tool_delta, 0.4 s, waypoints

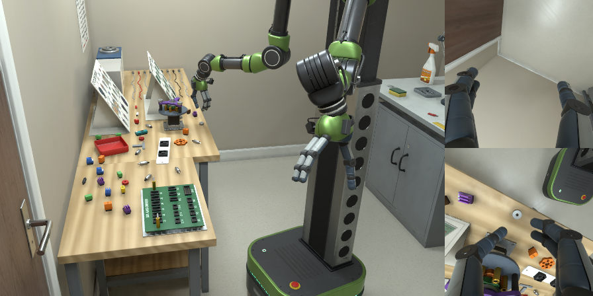R -101 754 2041, 5 100 -5, 70 -7 -72, 38, tips 0 -28 146, 12 27 147, -12 27 146. L 232 473 827, -15 88 -45, 87 33 35, 126, tips 0 75 145, 12 -74 147, -12 -74 147. Base. Camera 1654, 0 43 90, 100 -1 0

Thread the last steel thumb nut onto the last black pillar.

R501494582501500499499t500500500i500500500m500500500 L500500500500500500500 B500500500
